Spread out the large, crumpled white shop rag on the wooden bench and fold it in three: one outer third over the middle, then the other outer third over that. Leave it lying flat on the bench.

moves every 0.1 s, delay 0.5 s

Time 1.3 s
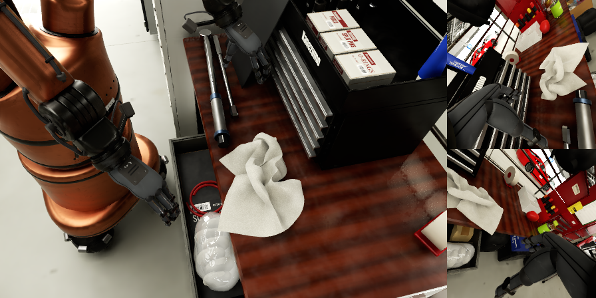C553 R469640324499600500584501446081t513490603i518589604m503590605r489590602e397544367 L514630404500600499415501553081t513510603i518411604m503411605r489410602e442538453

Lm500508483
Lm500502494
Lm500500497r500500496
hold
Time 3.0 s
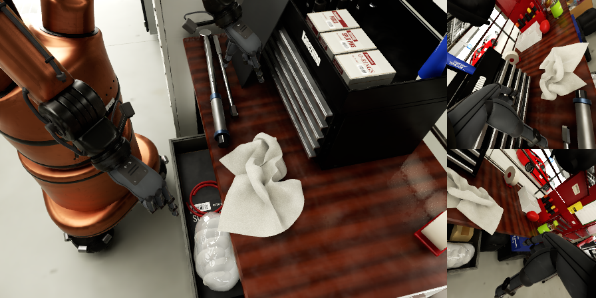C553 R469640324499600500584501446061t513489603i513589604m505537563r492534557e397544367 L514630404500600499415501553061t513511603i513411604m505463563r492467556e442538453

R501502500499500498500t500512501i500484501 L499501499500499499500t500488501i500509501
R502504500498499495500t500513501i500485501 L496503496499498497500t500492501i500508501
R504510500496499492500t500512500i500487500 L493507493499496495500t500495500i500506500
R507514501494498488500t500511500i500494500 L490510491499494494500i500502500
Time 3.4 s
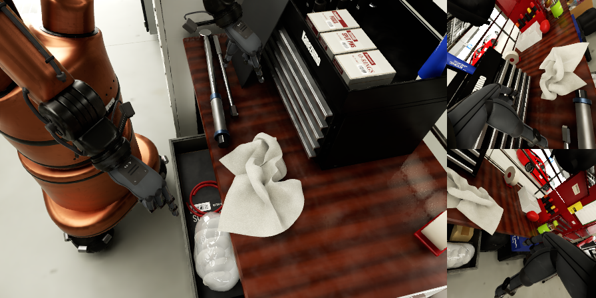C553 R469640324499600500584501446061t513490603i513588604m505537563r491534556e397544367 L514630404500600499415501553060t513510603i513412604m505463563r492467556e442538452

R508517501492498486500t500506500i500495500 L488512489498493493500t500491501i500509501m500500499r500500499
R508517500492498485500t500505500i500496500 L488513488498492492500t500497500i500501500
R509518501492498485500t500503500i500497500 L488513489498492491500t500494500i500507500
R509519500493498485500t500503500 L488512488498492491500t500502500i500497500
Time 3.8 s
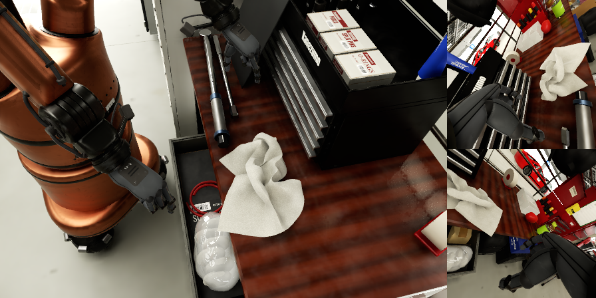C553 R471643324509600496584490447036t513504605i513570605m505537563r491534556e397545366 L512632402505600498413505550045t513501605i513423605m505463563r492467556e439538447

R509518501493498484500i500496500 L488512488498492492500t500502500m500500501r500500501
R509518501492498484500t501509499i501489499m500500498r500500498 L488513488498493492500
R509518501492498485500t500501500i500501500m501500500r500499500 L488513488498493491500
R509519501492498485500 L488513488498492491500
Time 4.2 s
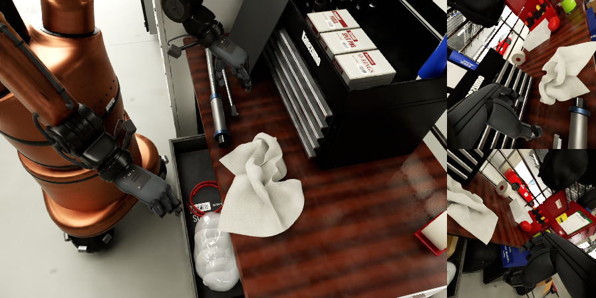C553 R475650324528595486582469452028t513510605i513566605m505537563r491534556e401552361 L507637397516599496410516540038t513496605i513427605m505463562r492467555e431540434

R509519500492498484500t499497500m500500501r500500501 L487513488498492492500
R509519500492497484500 L488513488498492492500
R509519500492497485500 L489512488498492491500
R509519500492498485500 L488512488498493491500
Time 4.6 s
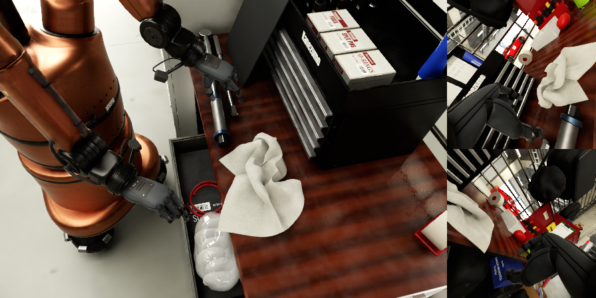C553 R479658324549584476573446459020t513516604i513560605m505537561r491534555e408564357 L503643392529596495409529529041t513497605i513424606m505463563r492467556e421547420

R510519501492498484500 L488512487498493491500
R510519501492498484500 L488513487498493492500e468539481
R509519500493498486500 L489513488498493492500e474533487
R508517500493498487500 L490512490498493492500e481529491
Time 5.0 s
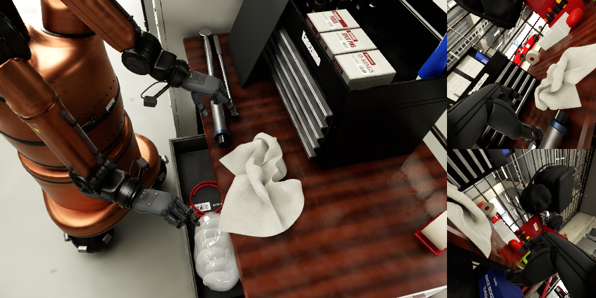C553 R484666323567567469560426470026t513513604i513566605m505537562r491534556e414582353 L498648386541591496410541517041t513498605i513424606m505463563r492467556e407560406

R506513500495499489500 L491509492498494494500e488521494
R504509500497499493500 L494506495499496497500e495510497
R502503501498499496500 L497503498
R500501500499500499500 L499501500500499499500
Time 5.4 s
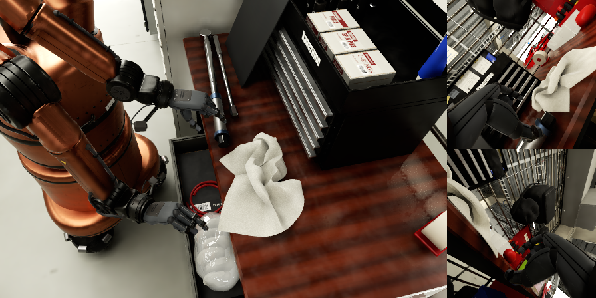C553 R489674323583544465540410482026t512513604i513566605m505537562r491534556e417604352 L492655380553584499416553505041t513498605i513424606m505463563r492467556e393576398

R500500500
hold
R501499501
R507498502
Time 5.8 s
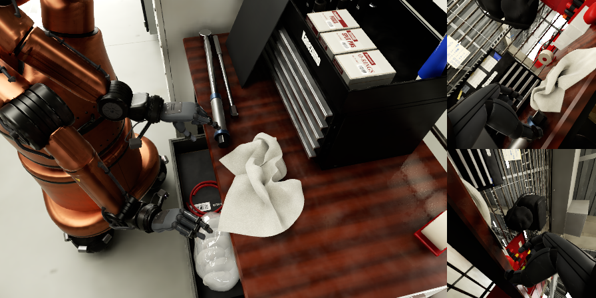C553 R491677323587534464531406487026t512513604i513566605m505537562r491534556e417616353 L490657378557582500418557500041t513498605i513424606m505463563r492467556e390581396

R514496503
R517495503
R518495503
R518495504
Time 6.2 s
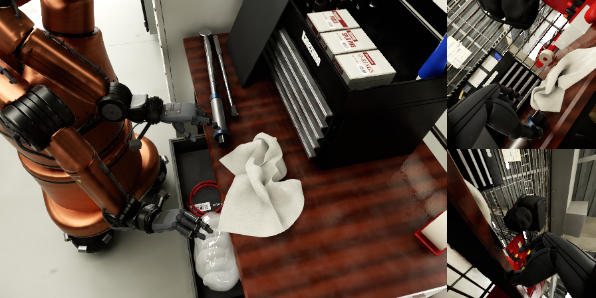C553 R491677323587534464532406487026t512513604i513566605m505537562r491534556e417616353 L490657378558582500418558499041t513498605i513424606m505463563r492467556e390582396

R517496504t500503500i500497500
R510497502t500505500i500496500r500500499
R502497501t500503500i500497500
Rt500503500i500497500e498496497
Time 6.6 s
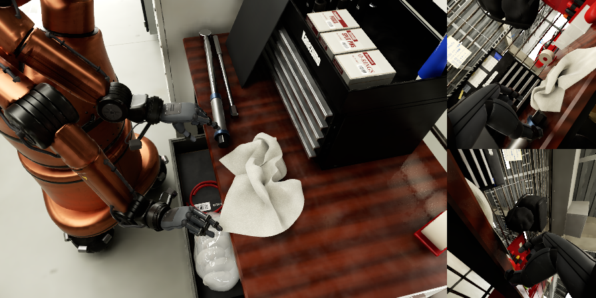C553 R498676324587534464532406487026t512513604i513566605m505537562r491534556e418617356 L490657378558582500418558499041t513498605i513424606m505463563r492467556e390582396

R499498501t501507499i501493499m500500498r500500499
R499498500t500504500i500496500m500499500r500500501
R499497500t500503500i500497500m500499500r500500501
Rm500500501
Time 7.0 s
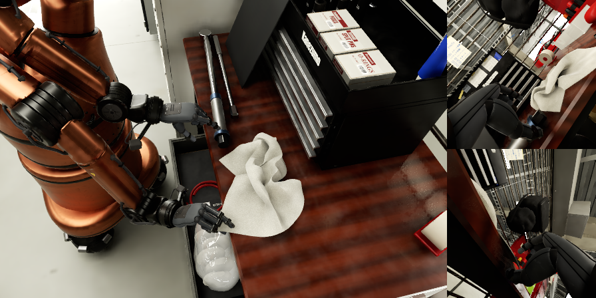C553 R503675325587534464532406487021t513516604i513562605m505537562r491534555e419617357 L490657378558582500418558499041t513498605i513424606m505463563r492467556e390582396

R499498500t500501500i500498500
R499499501t500506499i500494499m500501499r500500498
R499501501t500504500i500496500m500501500r501500500
R499503501i500497500r500500501
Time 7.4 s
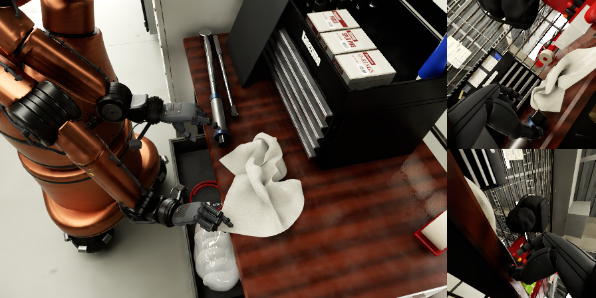C553 R502674326587534464532406487013t513521604i513558605m505536562r491534555e419616356 L490657378558582500418558499041t513498605i513424606m505463563r492467556e390582396

R498503500t500502501i500497501m500500501r500500501
R498502500t500503500i500497500
R499502500t499504500i500495500
R499502500t499504500i500495500
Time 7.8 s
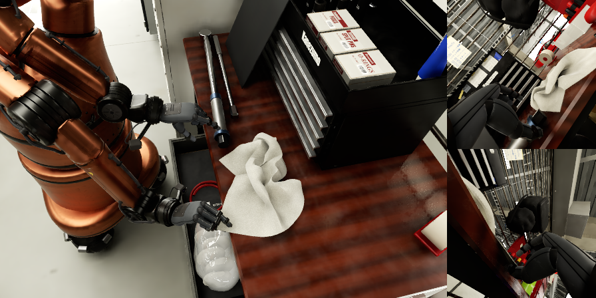C553 R502674326587534464532406487007t513525604i513553605m505537562r492534555e419616356 L490657378558582500418558499041t513498605i513424606m505463563r492467556e390582396

R499502501t500504500i501495500
Rt500504500i501495500
Rt500504500i501495499
R500500500t500504500i501494499
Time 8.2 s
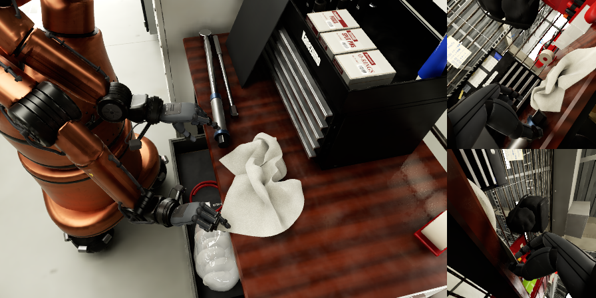C553 R502675326587534464532406487003t513528604i513550605m505537562r492534556e419617356 L490657378558582500418558499041t513498605i513424606m505463563r492467556e390582396

Rt500505500
Rt500506500i501494499
Rt500508499i500498499
Ri500495498
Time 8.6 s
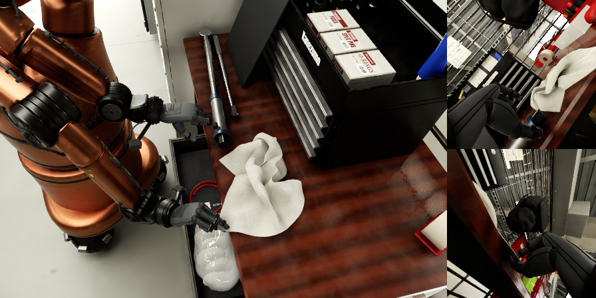C553 R501675326587534464532406487000t513531605i514545606m505537562r492534556e419617356 L490657378558582500418558499041t513498605i513424606m505463563r492467556e390582396

Rt501511496i501489496m500500499r500500499
Rt502516494i503485494m500500497r500500497
Rt502518493i503483493
Rm500500497r500500498
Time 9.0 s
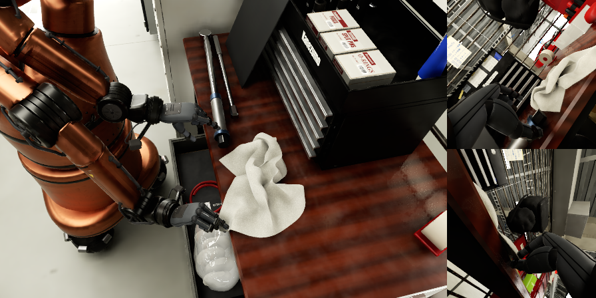C553 R501676326587534464532406487000t512533606i514545606m505537562r492534556e419618356 L490657378558582500418558499041t513498605i513424606m505463563r492467556e390582396

Rm500500497r500500498
Rr500500498
R500499499m500500497r500500498 L501501499
R500497495500500501500r500500498 L503505497501500500500
R500494490501500502500m500500498r500500498 L505510495
R500491484501500503500m500500498r500500498 L508515492502500501500
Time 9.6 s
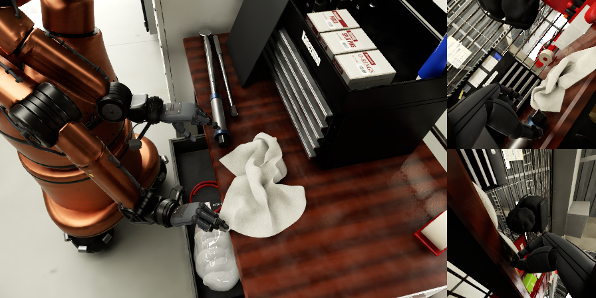C553 R501675326587534464532406487000t512534605i514544606m505537559r492534553e419618356 L490657378558582500418558499041t513498605i513424606m505463563r492467556e390582396

R501488480501500503500r500501498 L510519490503500501500
R503489480502500504500m500501498 L510521490504499500500
R504489481502500504500r500501499 L509521490504499500500
R503491482501500503500r500501499 L508520490503500501500
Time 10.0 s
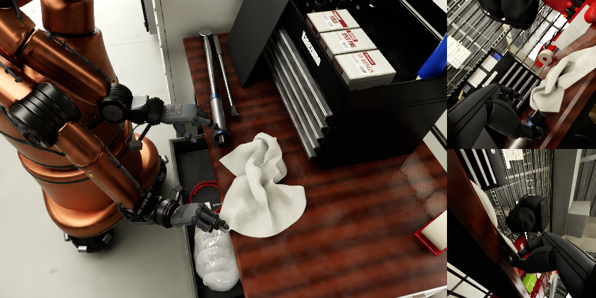C553 R501675325586535464533406487000t513534605i515544606m505537555r492534550e418616355 L491658377557582501418558500041t513498605i513424606m505463563r492467556e392583396

R503493484501500502500 L506517492503500501500
R502495488 L504512495502500500500
R501497493500500501500 L503507497501500500500
hold
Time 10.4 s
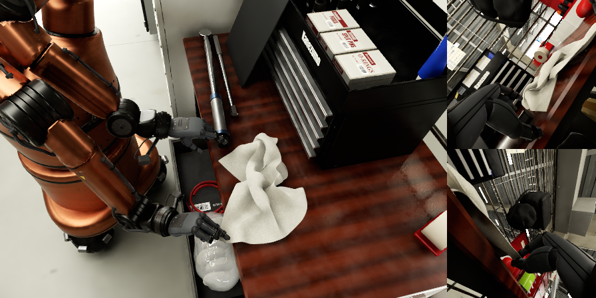C553 R502670315584541465538409484000t512535605i515544606m505538553r492535548e417611352 L496668372557582506418557502041t513498605i513424606m505463563r492467556e401590394

hold
R500499501
hold
hold
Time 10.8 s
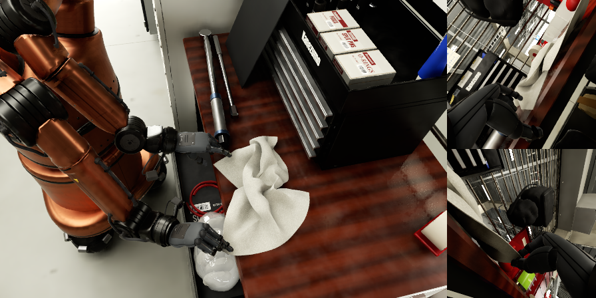C553 R503668310583543466540410483000t512535605i515544606m505538553r492536547e416610351 L498674370556582509417556504041t513498605i513424606m505463563r492467556e406594394

hold
hold
hold
R500500500
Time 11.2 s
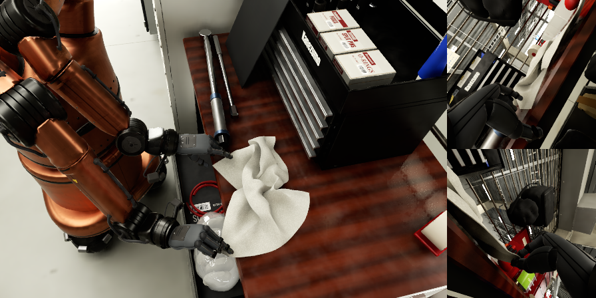C553 R503668310583544465540410483000t513535605i515544606m505538553r492536547e416610351 L498674370556582509417556504041t513498605i513424606m505463563r492467556e406594394

Rt502515494
hold
hold
hold
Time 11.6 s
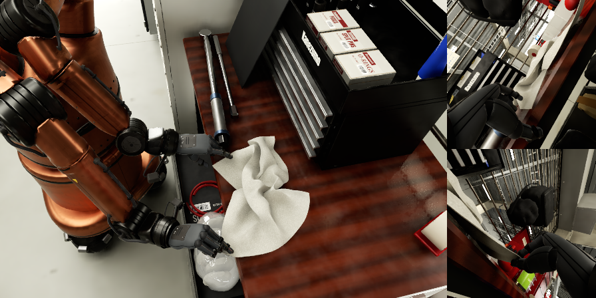C553 R503668310583544465540410483000t512535605i515544606m505538553r492536547e416610351 L498674370556582509417556504041t513498605i513424606m505463563r492467556e406594394

hold
hold
hold
hold
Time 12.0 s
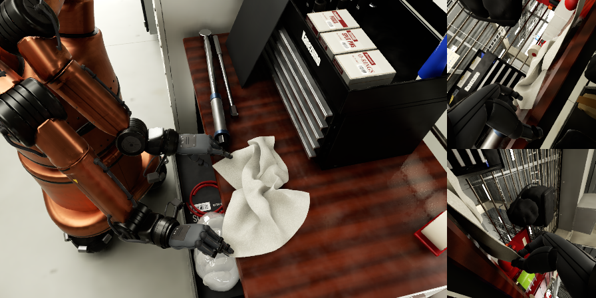C553 R503668310583544465540410483000t512535605i515543606m505538553r492536547e416610351 L498674370556582509417556504041t513498605i513424606m505463563r492467556e406594394

hold
hold
hold
hold
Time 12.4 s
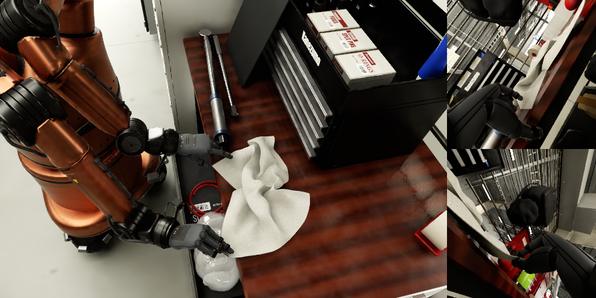C553 R503668310583544465540410483000t513535605i515543606m505538553r492536547e416610351 L498674370556582509417556504041t513498605i513424606m505463563r492467556e406594394

hold
hold
hold
hold
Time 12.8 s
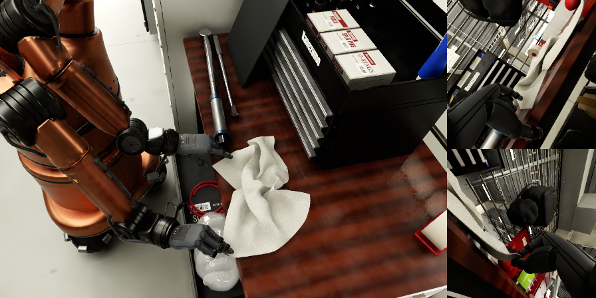C553 R503668310583544465540410483000t513535605i515544606m505538553r492536547e416610351 L498674370556582509417556504041t513498605i513424606m505463563r492467556e406594394

hold
hold
hold
hold
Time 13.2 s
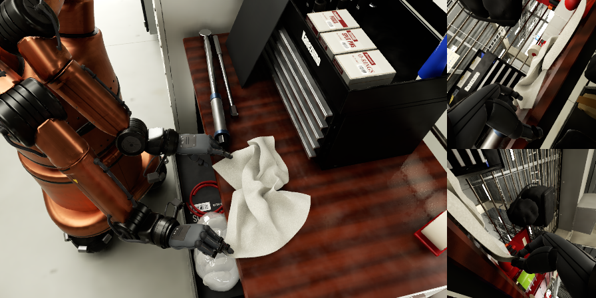C553 R503668310583544465540410483000t513535605i515544606m505538553r492536547e416610351 L498674370556582509417556504041t513498605i513424606m505463563r492467556e406594394

hold
hold
hold
hold
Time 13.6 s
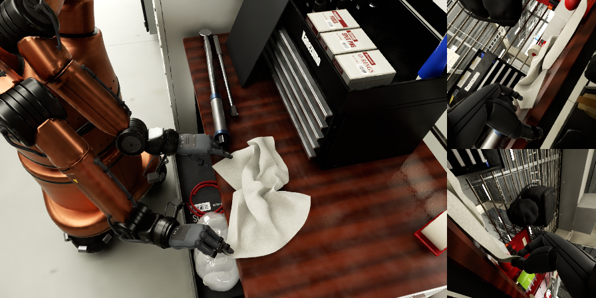C553 R503668310583544465540410483000t513535605i515543606m505538553r492536547e416610351 L498674370556582509417556504041t513498605i513424606m505463563r492467556e406594394

hold
hold
hold
hold
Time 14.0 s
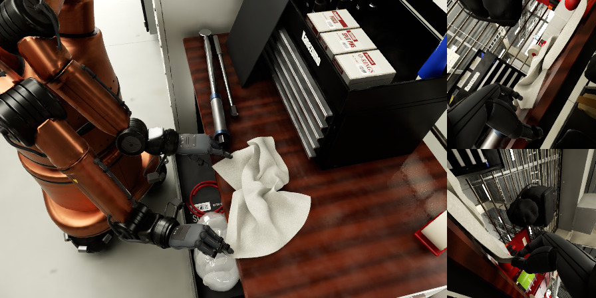C553 R503668310583544465540410483000t512535605i515543606m505538553r492536547e416610351 L498674370556582509417556504041t513498605i513424606m505463563r492467556e406594394

hold
hold
hold
L499500499
